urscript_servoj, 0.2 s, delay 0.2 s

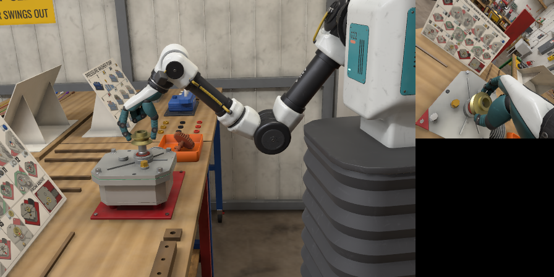R joints 28 10 107 4 -98 10, 531 -297 1077, 0 1 -100, 98 -18 0, 49, tips 15 13 125, 24 77 125, 6 78 125, -10 43 55, -22 42 50. Torso joints 462. Base. Camera 444 833 1442, -8 -94 -32, -99 10 -4
servoj([0.4808, 0.1804, 1.8601, 0.0759, -1.7040, 0.1819])
rq_move(124)
set_thumb([0.015, 0.013, 0.125])
set_index([0.024, 0.077, 0.125])
set_middle([0.006, 0.078, 0.125])
set_ring([-0.010, 0.043, 0.055])
set_little([-0.022, 0.042, 0.050])
set_torso([0.462])
set_base([0.000, 0.000, 0.0000])

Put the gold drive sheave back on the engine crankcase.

servoj([0.4669, 0.1813, 1.8534, 0.0754, -1.6822, 0.1828])
rq_move(163)
set_thumb([0.017, 0.044, 0.118])
set_index([0.023, 0.063, 0.122])
set_middle([0.006, 0.063, 0.121])
set_ring([-0.011, 0.043, 0.055])
set_little([-0.021, 0.041, 0.051])
set_base([0.000, 0.000, -0.0001])
